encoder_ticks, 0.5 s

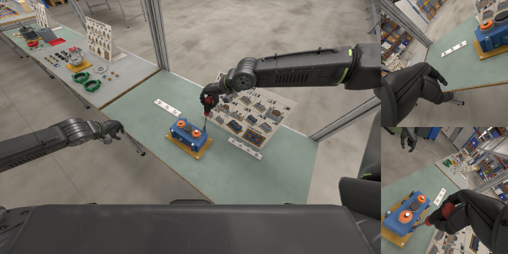R joints 112 41 -123 110 89 -32 18, 509 -76 1153, 1 1 -100, 61 79 1, 26, tips 14 20 104, 20 59 105, 5 58 105, -9 36 47, -18 36 42. L joints 35 87 -61 127 42 -42 49, 420 324 1043, 0 0 -100, -99 17 0, 10, tips 13 -24 105, 13 -56 106, 5 -37 62, -9 -34 55, -18 -33 50. Torso joints 892. Base. Head 0 56. Camera 123 1 1550, 56 0 -83, 0 -100 0
3326,2510,654,3298,3063,1688,2248,26,14,20,104,20,59,105,5,58,105,-9,36,47,-18,36,42,2443,3033,1353,3490,2528,1565,2610,10,13,-24,105,13,-56,106,5,-37,62,-9,-34,55,-18,-33,50,892,0,0,2048,2048,2684

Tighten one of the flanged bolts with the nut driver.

3332,2513,659,3302,3073,1677,2242,11,16,41,97,18,47,102,5,48,102,-9,36,47,-18,36,42,2443,3035,1353,3491,2529,1566,2611,10,13,-23,105,13,-55,106,5,-36,62,-9,-34,55,-18,-33,50,891,0,0,2048,2047,2684
